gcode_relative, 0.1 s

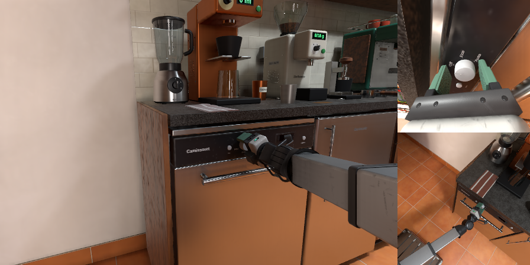R 930 -239 779, 100 0 0, 0 -50 -87, 58. Camera 290 198 988, 91 -37 -21, -38 -93 -1

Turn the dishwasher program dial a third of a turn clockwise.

G91 G1 X0.2 Y-0.2 Z-0.7 A0.0 B0.0 C0.0 S50.6
